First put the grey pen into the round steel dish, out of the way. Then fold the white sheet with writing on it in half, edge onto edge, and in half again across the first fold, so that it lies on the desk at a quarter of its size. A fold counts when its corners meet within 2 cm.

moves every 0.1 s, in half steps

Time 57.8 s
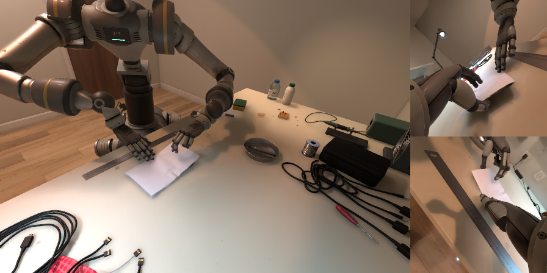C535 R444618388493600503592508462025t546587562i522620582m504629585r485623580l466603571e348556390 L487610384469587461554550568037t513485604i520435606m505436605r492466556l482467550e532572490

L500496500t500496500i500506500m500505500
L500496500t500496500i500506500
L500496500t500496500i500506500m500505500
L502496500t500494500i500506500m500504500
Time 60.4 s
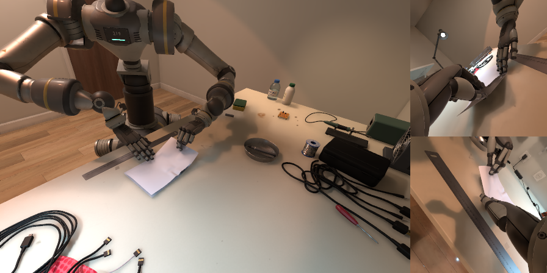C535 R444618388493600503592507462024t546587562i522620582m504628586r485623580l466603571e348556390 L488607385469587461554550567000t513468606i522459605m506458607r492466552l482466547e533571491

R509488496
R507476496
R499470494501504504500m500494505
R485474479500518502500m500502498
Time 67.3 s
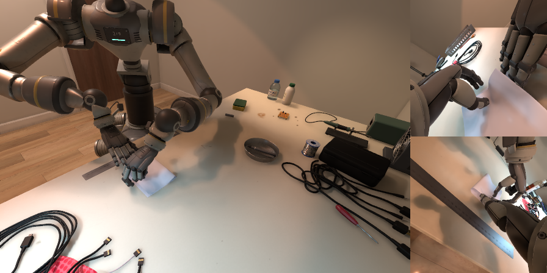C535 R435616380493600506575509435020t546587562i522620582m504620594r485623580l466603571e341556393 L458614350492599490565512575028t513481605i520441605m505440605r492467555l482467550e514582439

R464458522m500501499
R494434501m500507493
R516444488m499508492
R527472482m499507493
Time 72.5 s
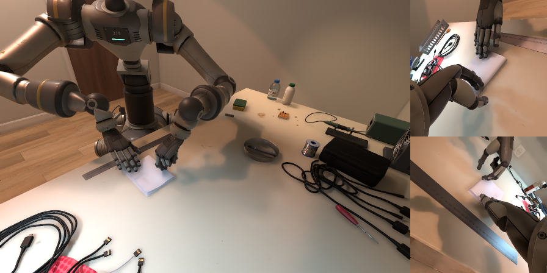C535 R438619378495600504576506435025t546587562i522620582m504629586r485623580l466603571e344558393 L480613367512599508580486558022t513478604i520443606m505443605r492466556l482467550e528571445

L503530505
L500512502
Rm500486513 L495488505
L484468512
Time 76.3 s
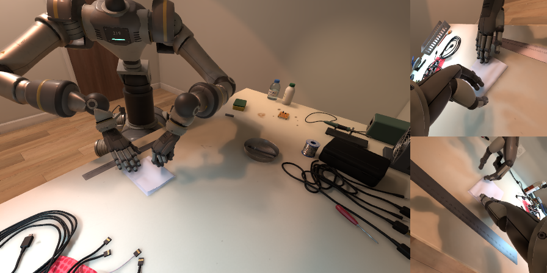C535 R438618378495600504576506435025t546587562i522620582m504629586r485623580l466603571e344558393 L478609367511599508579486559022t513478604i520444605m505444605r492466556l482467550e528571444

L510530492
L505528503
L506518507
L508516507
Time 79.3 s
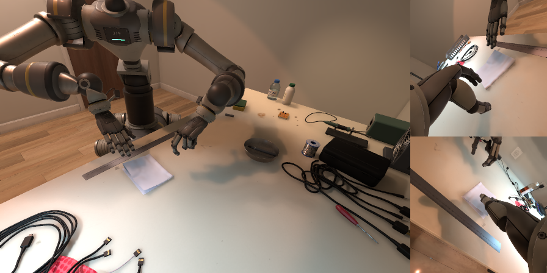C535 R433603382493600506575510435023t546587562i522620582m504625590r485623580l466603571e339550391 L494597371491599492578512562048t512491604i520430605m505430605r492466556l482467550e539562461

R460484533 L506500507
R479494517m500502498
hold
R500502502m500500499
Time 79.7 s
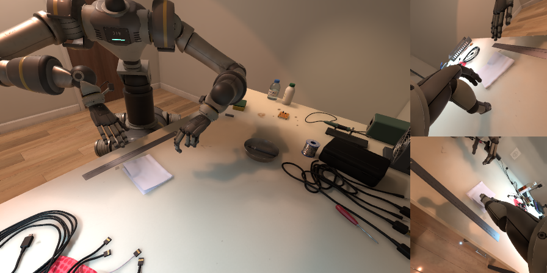C535 R427601387492600506575510435025t546587562i522620582m504629586r485623580l466603571e333549393 L495597372489599491577514562048t512491604i520430605m505430605r492466556l482467550e540561463

Rm500500499
L500502500
hold
R500504500
L500504500
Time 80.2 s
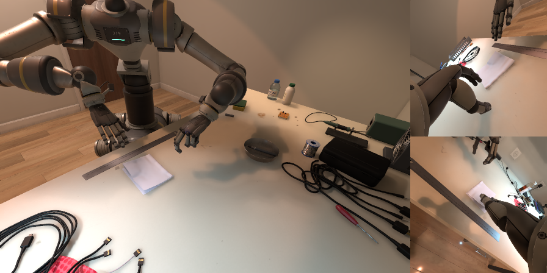C535 R427601387492599506575510435025t546587562i522620582m504629585r485623580l466603571e334549393 L494597372489599491577514562048t512491604i520430605m505430605r492466556l482467550e540561463

hold
hold
hold
L482502494505484497500t500496500i500502500m500502500
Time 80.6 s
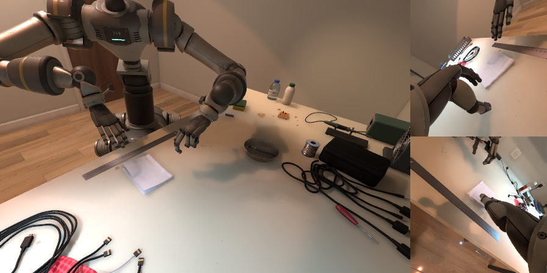C535 R427601387492599506575510435025t546587562i522620582m504629585r485623580l466603571e334549393 L494597372490599491576513563048t512491604i520430605m505430605r492466556l482467550e540561463

L460504486511466494500t500493500i500506500m500505500
L441506480515458493500t500490500i500509500m500509500
L431508476515456493500t500490500i500511500m500511500
L429514472513456493500t500498500i500501500m500501500
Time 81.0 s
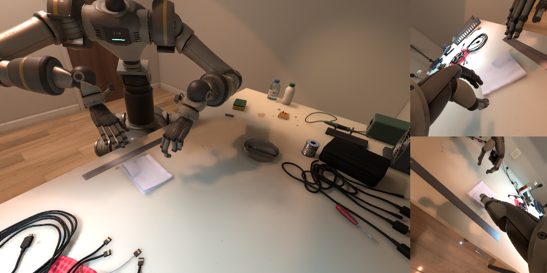C535 R427601387492599506575510435025t546587562i522620582m504629585r485623580l466603571e334549393 L482599367497600500554502584028t512481605i520440605m505440605r492466556l482467550e535566455

L429518472513458493500t500497500i500501500m500501500r500500498l500500498
L433528475513458493500t500499500i500502500m500502500r499500500l500500499
L440538478513456493500t500497500i500505500m500505500l501500500
L458542484513456493500t500499500i500502500m500502500r500500501l500500501
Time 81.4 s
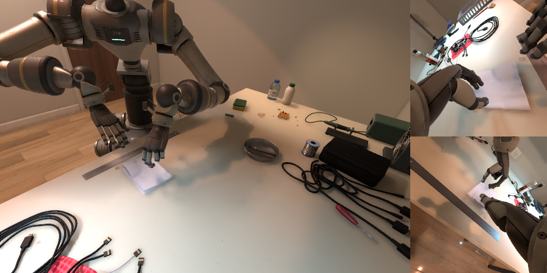C535 R427601387492599506575510435025t546587562i522620582m504629585r485623580l466603571e334549393 L468605362500600509524491597025t512479605i520442605m505442605r491466555l482467550e522577443

L478542490512460491500t500496500i500501500m500501500r500500499l500499500
L491540496507476494500t500499500i500501500m500501500r501500500l500500501
L496536499t500497500i500502500l501500500
L500526500t500501500i500501500r500500501l500501500
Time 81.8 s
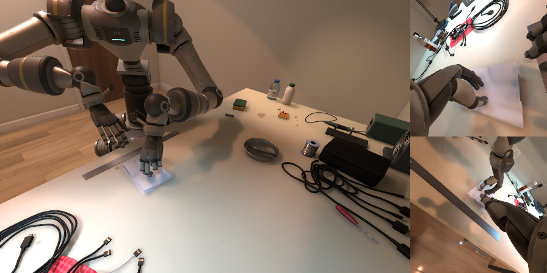C535 R427601387492599506575510435025t546587562i522620582m504629585r485623580l466603571e333549393 L466613362501599514509486599021t513477605i520443605m505443605r492466555l482467550e515582440

L500516500500500500500
L500506500t500501500
L502504502500504500500
L504504499500522500500
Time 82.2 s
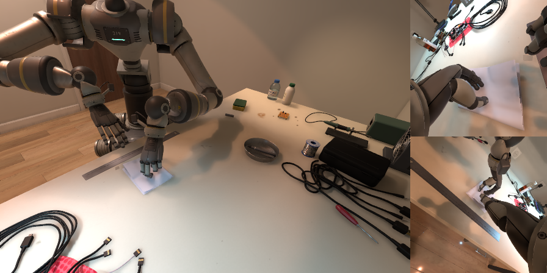C535 R427601387492599506575510435025t546587562i522620582m504629585r485623580l466603571e333549393 L466614362502599513512487598022t512478605i520444605m505443605r492466556l482468550e515582441

L503504497502542500500
L505504495502552500500
L509504492500554500500i501498501
L510504492500554500500
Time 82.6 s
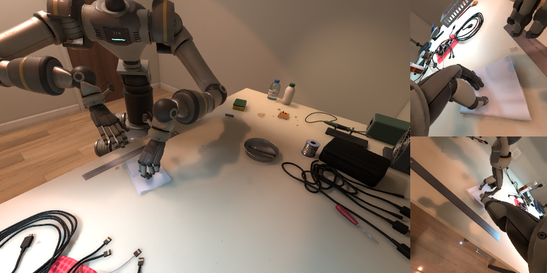C535 R427601387492599506575510435025t546587562i522620582m504629585r485623580l466603571e333549393 L467614360507599512547487587021t512478605i520445605m505444605r492466556l482468550e519578440

L510502492502556500500
L510504492502556500500
L510504492500554500500i500497500
L511504494500554500500
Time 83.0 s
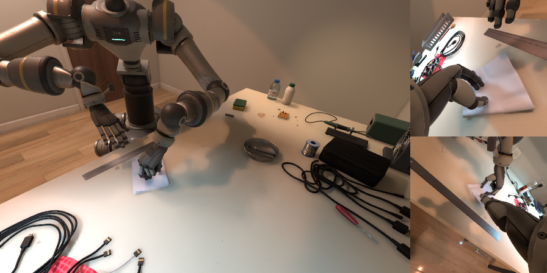C535 R427601387492599506575510435025t546587562i522620582m504629585r485623580l466603571e334549393 L469614358511599509577486562022t512478605i520444605m505443605r492466556l482468550e520574436

L510504492500554500500
L509504492500554500500
L509504492500554500500
L509504494500554500500i500499501
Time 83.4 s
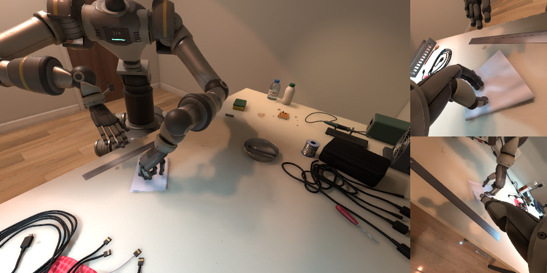C535 R427601387492599506575510435025t546587562i522620582m504629585r485623580l466603571e334549393 L471614356513599504595487527023t512478605i520442605m505443605r492466556l482468550e519571431

L509504496500552498500
L506504499502534498500
L504502499i500501500
L502492502
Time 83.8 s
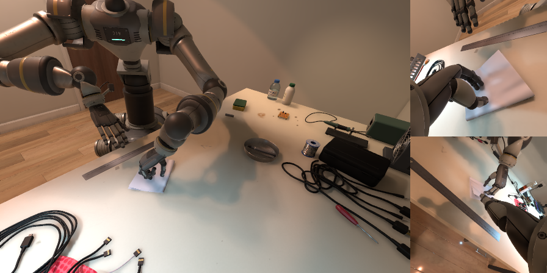C535 R427601387492599507575510435025t546587562i522620582m504629585r485623580l466603571e334549393 L472614356514599502599486508023t512478605i520442606m505443605r492466556l482468550e517569426

L502478502500496500500t500502500i500499500m500498500
L502466502498478500500t500505500i500496500m500495500
L501462506498456500500t500509500i500492500m500492500
L506462519499446504500t500507500
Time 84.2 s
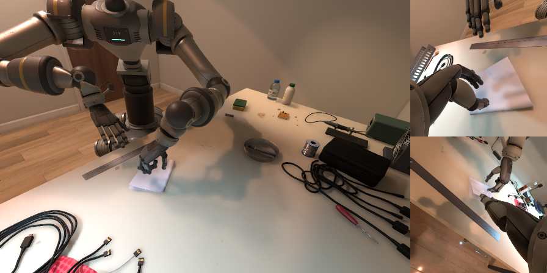C535 R427601387492599506575510435025t546587562i522620582m504629585r485623580l466603571e333549393 L472607357513599504595487530034t512484605i520437606m505437605r492466556l482468550e520568429

L511460532498444509500
L516466546490444519500
L519474553480444529500
L521486559474446532500
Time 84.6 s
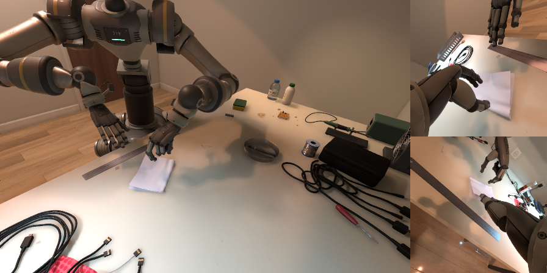C535 R427601387492599507575510435025t546587562i522620582m504629585r485623580l466603571e333549393 L475600367497600495575505566039t512486605i520434606m505435605r492466556l482468550e531568447

L521494561472448532500e553478632
L519506561470464531500
L516518558467482527500
L511528543467494526500
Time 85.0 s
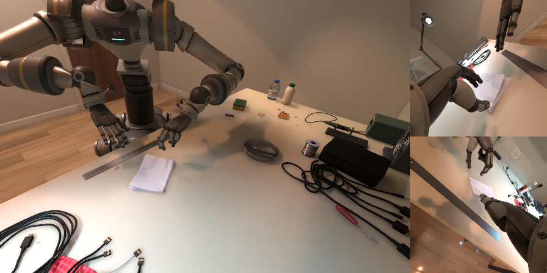C535 R427601387492599506575510435025t546587562i522620582m504629585r485623580l466603571e333549393 L478602379479593471554536576039t512487605i520434606m505435605r492466556l482468550e540563473

L507530525468498523500
L506522511479498515500
L505510503
hold
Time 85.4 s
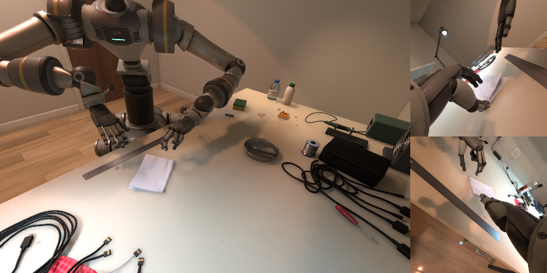C535 R427601387492599506575510435025t546587562i522620582m504629585r485623580l466603571e333549393 L479605381471586459550550571039t512487605i520434606m505435605r492466556l482468550e542559480

hold
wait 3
L498498498
hold
hold
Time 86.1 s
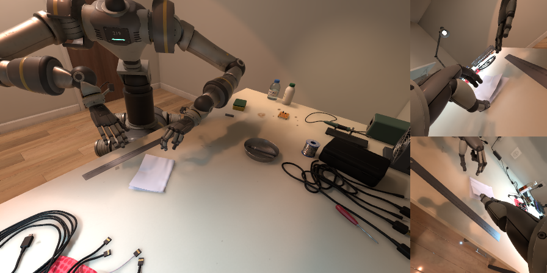C535 R427601387492599506575510435025t546587562i522620582m504629585r485623580l466603571e334549393 L479605380471587459550550571039t512487605i520434606m505435605r492466556l482468550e541560479

hold
R512500481500494500500
R525502462500490500500
R535504443500488500500
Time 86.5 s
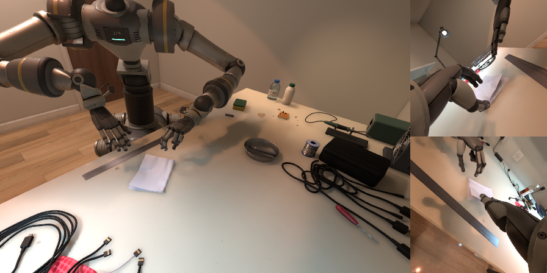C535 R431602382492599506579510439025t546587562i522620582m504629585r485623580l466603571e336548392 L479605380471587459550550571039t512487605i520434606m505435605r492466556l482468550e541560479

R541506434500488500500
R544508429500488500500
R544512429500488500500 L496502501
R542518430500488500500 L482502504496490501500
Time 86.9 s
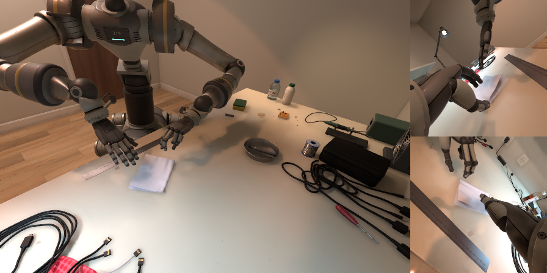C535 R440604366491599506584511447025t546587562i522620582m504629585r485623580l466603571e345547388 L478605380471586459549550571039t512487605i520434606m505435605r492466556l482468550e541560480

R540528436500488500500 L471502506492476502500
R529536455500488498500 L465506507490466502500
R517540472500488498500 L458508503490464502500
R506542489 L454514495491466504500
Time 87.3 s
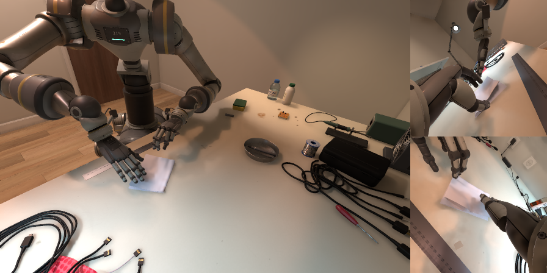C535 R446612358491599505588511454025t546587562i522620582m504629585r485623580l466603571e354549386 L470606381480583447530556577039t512487605i520434606m505435605r492466556l482468550e517587493

R502540498 L459518488491466504500
R493538504 L470518484492468502500
R487532505 L481518479492470502500
R489520504500500500500 L491512469494480501500
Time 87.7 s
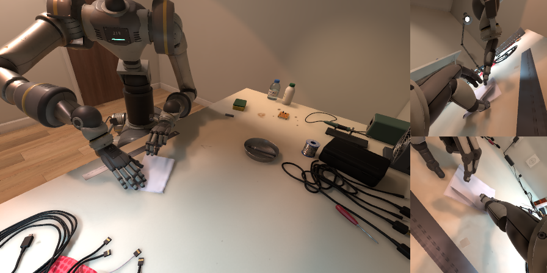C535 R444619358491600505588510454026t546587562i522620582m504631582r485623580l466603571e355553388 L465610377491579439511561578039t512487605i520434606m505435605r492466556l482468550e486601498

Rm499498503 L500508463
Rm499496505 L513502465
Rm499495507 L521498475
Rm499494508 L521494483
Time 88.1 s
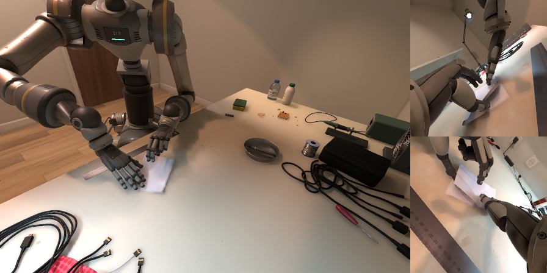C535 R444619358492600504588509454027t546587562i522620581m504632581r485623580l466603571e354553388 L468610370492579439510562578039t512487605i520434606m505435605r492466556l482468550e484603492

L518494488
Rm500493509 L511498494
Rm500492509
Rm500493508
hold
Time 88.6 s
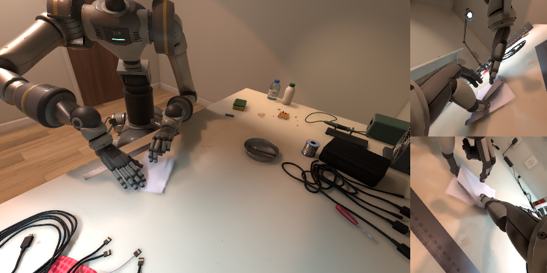C535 R444619358493600504589508454026t546587562i522620582m504631583r485623580l466603571e354553388 L469609369492579439510562578039t512487605i520434606m505435605r492466556l482468550e487603490

Rm500491509 Lt500497500i500503500m500501500
Rm500491510 L500502500t500496500i500502500
Rm500490510 L500502502t500495500i500503500r500500498l501499499
Rm500490511 L500504502t500497500i500503500m500502500r500499500l501500500
Rm500489511 L500504502t500495500i500506500m500505500r500499500
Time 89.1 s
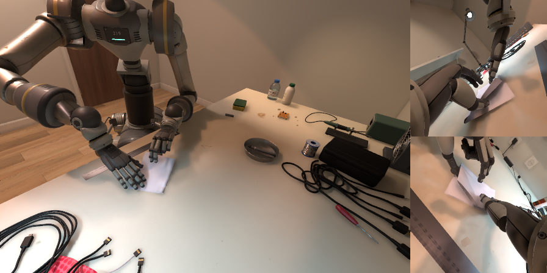C535 R444619358493600504589508454026t546587562i522620582m504631583r485623580l466603571e354553388 L469610370492579439510562578033t512482605i520437606m505436605r492466555l482467549e487603490

Rm500489511 L501506504i500507500r500500501l500500501
L501504504t500496500i500507500m500506500
Rm500489511 L500504502t500495500i500507500m500505500
Rm500489511 L500504502i500506500m500506500
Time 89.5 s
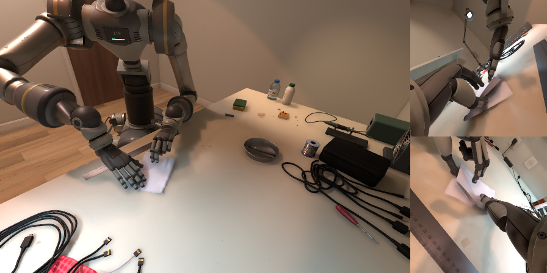C535 R444618358493600504589508454025t546587562i522620582m504630584r485623580l466603571e354553388 L470611370492579439510562578021t513478605i520445606m505443605r492466556l482467550e487603491

L500504502t500496500i500506499m500505500
Rm500488512 L500502502t500495500i500506499m500505500
L500504502t500495500i500506500m500505500
R498508502 L500504502t500495500i500505500m500505500
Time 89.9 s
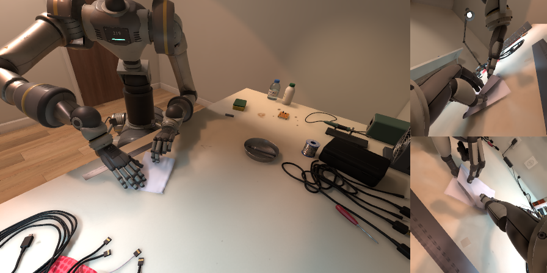C535 R444618358493600504589508454025t546587562i522620582m504630585r485623580l466603571e354553388 L470611371492579439510562578009t513472605i520453605m505449605r492466556l482467550e487602492

R504500499m500488512 Lt500495500i500505500m500505500
R507488496 Lt500495500i499506499m500505500
R505472497 L500500500t500494500i499506499m500505500
R500458500 Lt500494500m500505500
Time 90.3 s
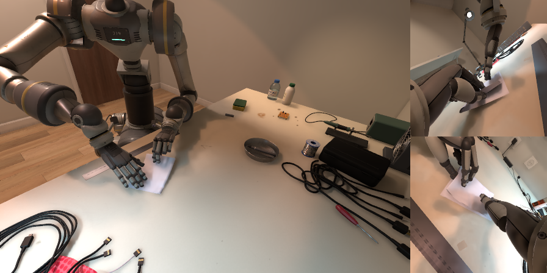C535 R445615358492600505588510454020t546587562i522620582m503621594r485623580l466603571e355551387 L470612371492579439510562578000t513468605i520458606m505455605r492466556l482467550e487602492

R491450504m501500500 Lt500493500i500504499m500505500
R478450513m500509492 L500498500t500492499m500506500
R454458524m500510490e447468503 L500490498i499503499m500502499
R434464535 L499476496t500489497i498505498m499505498r500500498l500500499
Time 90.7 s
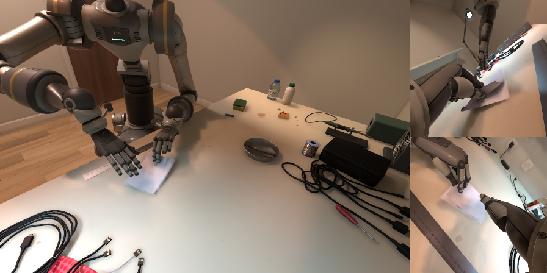C535 R440605360491599505588510454023t546587562i522620582m504626589r485623580l466603571e348545387 L470611371492579439510562578000t512467606i521458605m506458607r492466556l482467550e487602492

R432476535m500504495 L498464492l500500498
R447486528m500503497 L498458488r500500497
R472496514 L499458484l500499498
R491500504 L498458480
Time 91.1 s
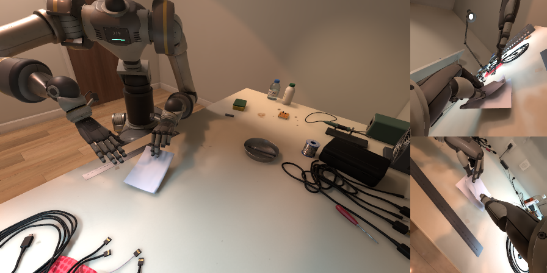C535 R429601366491599505588510454025t546587562i522620582m504629586r485623580l466603571e336542390 L469602369493579439510562578000t512466606i521459605m505458607r492466553l482467548e487603488

Rm500502498 L498466482
L497474484
L498486490
hold
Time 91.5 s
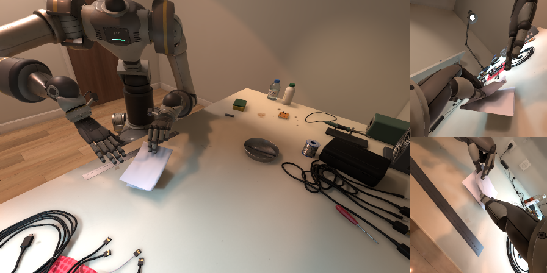C535 R429601366491599505588511454025t546587562i522620582m504630585r485623580l466603571e336542390 L469596365492579439510562578000t512466606i521459605m505458607r492466553l482466547e487604482

hold
hold
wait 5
Lt501488497i498505498m500505497r500499499
Lt502484495i497507497m500507496r500499498l500500498
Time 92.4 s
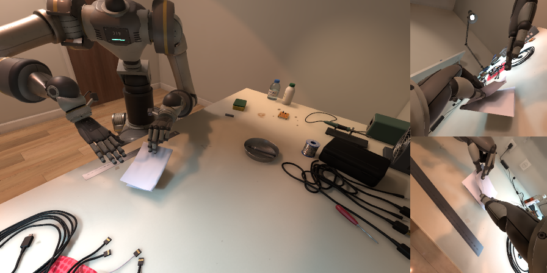C535 R429601366491599505588511454025t546587562i522620582m504630585r485623580l466603571e336542390 L469596365492579439510562578000t512466606i521459605m505458607r492466552l482466547e487604482

hold
Lr500500498
Lr500500498l501499498
Lr500500498
Lr500500498
Lr500499498l500500498
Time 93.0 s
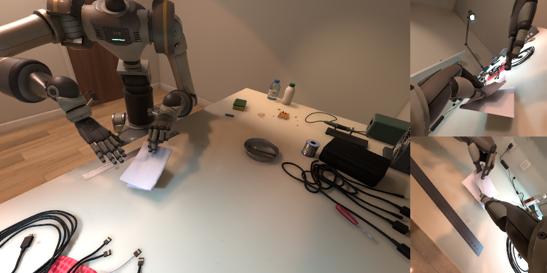C535 R429601366491599505588511454025t546587562i522620582m504630585r485623580l466603571e336542390 L469596365492579439510562578000t512466606i521459605m506458606r492465548l482465543e487604482

hold
Rt501498502i501497504m500495505r500499501
Rt499493509i501488511m500454522r501477517l501493507 Lr499499499l500499500
Rt494487513i502483514m500414504r504431516l505464517
Rt486483514i502480514m501414467r506411483l512434501
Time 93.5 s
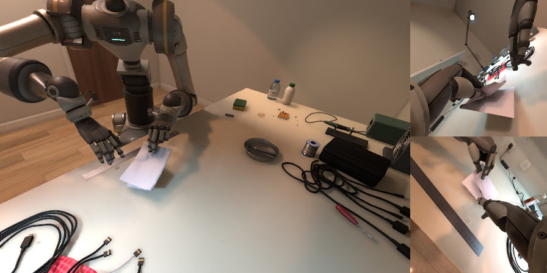C535 R429601366491599505588511454000t543578573i524607594m502564604r488579601l470583585e336542390 L469596365492579439510562578000t512466606i521459605m506458606r491464547l482465543e487604482

Rt483485511i501486509m502448450r505434452l514436471
Rt488489506m501486461l506462460
Rt493496501i499493503l505491470
Rt498498500r500501493
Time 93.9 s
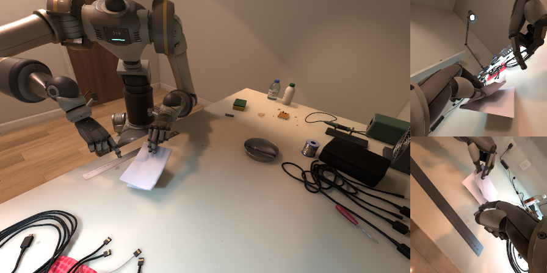C535 R429601366491599505588511454000t528566580i524594601m505534555r492532551l481531548e336542390 L469596365492579439510562578000t512466606i521459605m506458606r491464547l482464543e487604482

R500496500m500500498r500500498l501501496
R502482502496498493500t500499500
R507466503493494485500
R523456503492494483500
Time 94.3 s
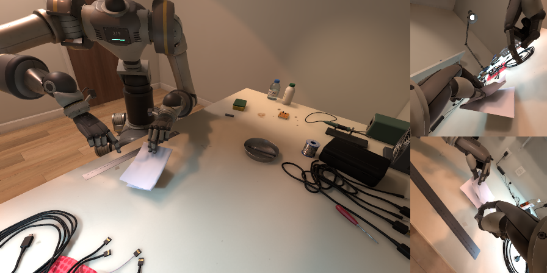C535 R430597366497600502590503456000t528566580i524592601m505534554r492532549l482531546e334542391 L469596365492579439510562578000t512466606i521459605m506458606r491464547l482464543e487604482

R544456503492494483500
R560476504492494483500
R564500505492494483500 L500500500
R551516501492494483500
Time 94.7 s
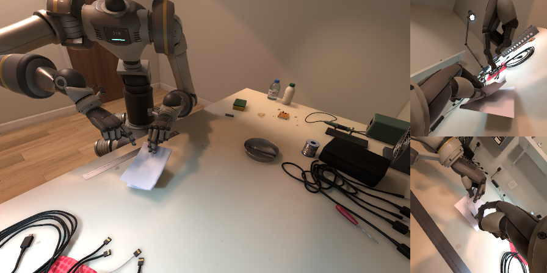C535 R443593367510599496591489461000t527566580i524592601m505534554r492532549l482531546e339544389 L469596365492579439510562578000t512466606i521459605m506458606r491464547l482464543e487604482

R535524503492494483500
R521524510
R514520516497500497500
R510516518
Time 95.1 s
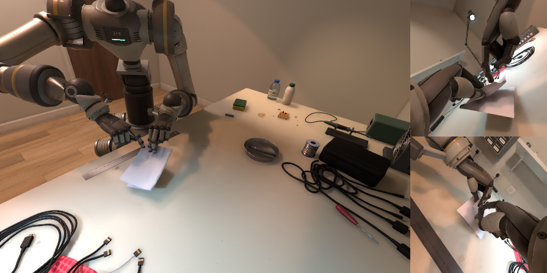C535 R448597369516598493591483463000t527566580i524592601m505534554r492532549l482531546e341550390 L469596365492579439510562578000t512466606i521459605m506458606r491464547l482464543e487604482

R508514519
R509514514
R511512512
hold
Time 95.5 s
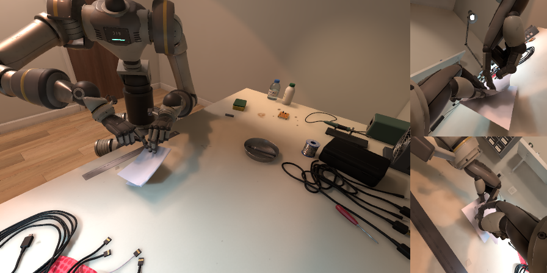C535 R450600372516598493591483463000t527566580i524593601m505534554r492532549l482531546e343553391 L469596365492579439510562578000t512466606i521459605m506457606r491464547l482464543e487604482

R503502503
Ri501500501
hold
hold
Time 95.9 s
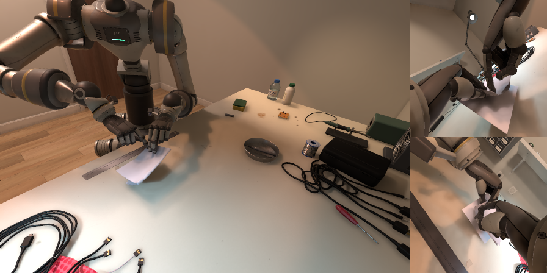C535 R450600372516598493591483463000t527566580i524593602m505534554r492532549l482531546e343553391 L469596365492579439510562578000t512466606i521459605m506457606r491464547l482464543e487604482

Ri501499500
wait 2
R503504503
R506506507
R506508507
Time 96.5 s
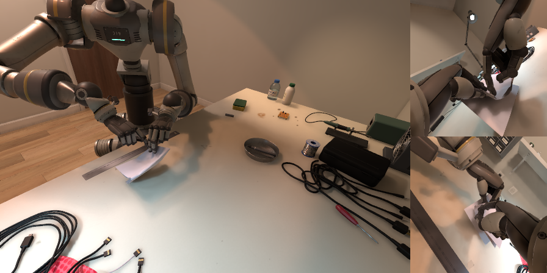C535 R451601373516598493591483463000t527566580i524592602m505534554r492532549l482531546e344554391 L469596365492579439510562578000t512466606i521459605m506457606r491464547l482464543e487604482

R506506507
hold
R500500502
R490494492
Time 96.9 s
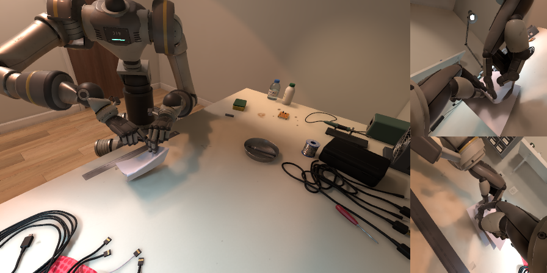C535 R451601374516598493591483463000t527566580i525592602m505534554r492532549l482531546e344555391 L469596365492579439510562578000t512466606i521459605m506457606r491464547l482464543e487604482

R480486484
R472480482
R464478483i499501500
R456478487
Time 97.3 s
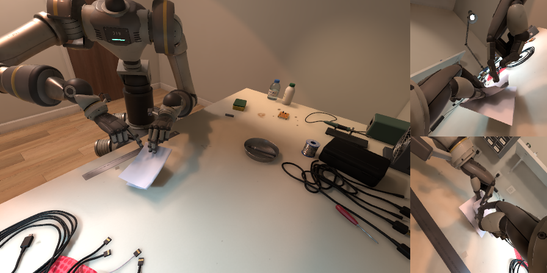C535 R444597370516598493591483463000t527566580i524592602m505534554r492532549l482531546e339551391 L469596365492579439510562578000t512466606i521459605m506457606r491464547l482464543e487604482

R457478491
R472486496
hold
hold
hold
